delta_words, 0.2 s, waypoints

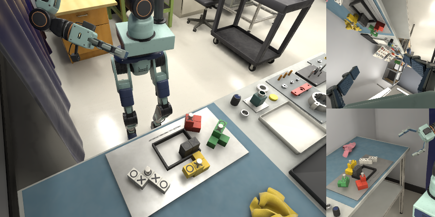R -114 402 580, 93 34 -13, -9 57 81, 138. Camera 1546, 3 77 64, 100 -4 0

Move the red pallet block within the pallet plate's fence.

R right 29 down 35 near 6 tipnear 9 ccw 13 tipleft 10
